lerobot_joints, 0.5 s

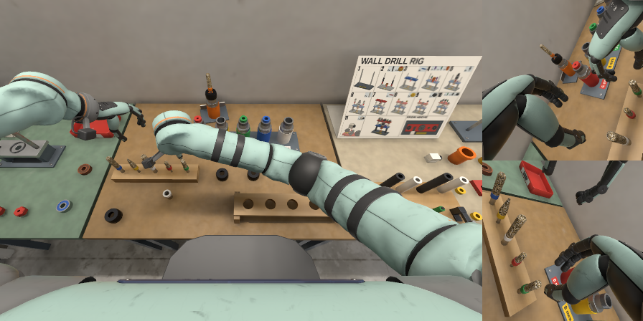R joints 59 -5 -58 81 49 -99 80, 410 192 962, -1 0 -100, 87 50 -1, 30, tips 13 19 104, 20 61 105, 6 61 105. L joints 35 86 -39 119 90 -55 30, 436 303 1026, 0 0 -100, -86 50 0, 49, tips 13 -8 104, 20 -70 105, 5 -70 105. Torso joints 327. Base. Head 0 56. Camera 87 3 1442, 52 0 -86, 0 -100 0
{"right_j1.pos": 58.5, "right_j2.pos": -5.4, "right_j3.pos": -57.6, "right_j4.pos": 81.4, "right_j5.pos": 48.6, "right_j6.pos": -98.9, "right_j7.pos": 80.3, "right_grip.pos": 37, "right_thumb_x.pos": 12.9, "right_thumb_y.pos": 18.7, "right_thumb_z.pos": 104.0, "right_index_x.pos": 20.1, "right_index_y.pos": 60.8, "right_index_z.pos": 105.4, "right_middle_x.pos": 5.7, "right_middle_y.pos": 60.9, "right_middle_z.pos": 104.8, "left_j1.pos": 35.1, "left_j2.pos": 86.1, "left_j3.pos": -38.9, "left_j4.pos": 119.5, "left_j5.pos": 90.3, "left_j6.pos": -55.2, "left_j7.pos": 30.3, "left_grip.pos": 61, "left_thumb_x.pos": 13.2, "left_thumb_y.pos": -8.2, "left_thumb_z.pos": 104.4, "left_index_x.pos": 19.7, "left_index_y.pos": -69.8, "left_index_z.pos": 105.5, "left_middle_x.pos": 5.4, "left_middle_y.pos": -69.7, "left_middle_z.pos": 105.2, "t1.pos": 327.3, "forward.pos": 0.0, "left.pos": 0.0, "turn_left.pos": 0.0, "pan.pos": 0.0, "tilt.pos": 56.1}

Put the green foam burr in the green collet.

{"right_j1.pos": 49.2, "right_j2.pos": -13.6, "right_j3.pos": -46.3, "right_j4.pos": 84.2, "right_j5.pos": 37.6, "right_j6.pos": -106.8, "right_j7.pos": 70.6, "right_grip.pos": 37, "right_thumb_x.pos": 13.0, "right_thumb_y.pos": 18.9, "right_thumb_z.pos": 104.1, "right_index_x.pos": 20.1, "right_index_y.pos": 60.4, "right_index_z.pos": 105.4, "right_middle_x.pos": 5.7, "right_middle_y.pos": 60.9, "right_middle_z.pos": 104.8, "left_j1.pos": 36.0, "left_j2.pos": 90.4, "left_j3.pos": -37.4, "left_j4.pos": 122.5, "left_j5.pos": 91.6, "left_j6.pos": -53.7, "left_j7.pos": 31.3, "left_grip.pos": 61, "left_thumb_x.pos": 13.3, "left_thumb_y.pos": -8.0, "left_thumb_z.pos": 104.0, "left_index_x.pos": 20.1, "left_index_y.pos": -70.4, "left_index_z.pos": 105.9, "left_middle_x.pos": 4.8, "left_middle_y.pos": -70.3, "left_middle_z.pos": 105.0, "t1.pos": 282.2, "forward.pos": 0.0, "left.pos": 0.0, "turn_left.pos": 0.0, "pan.pos": 0.0, "tilt.pos": 56.1}
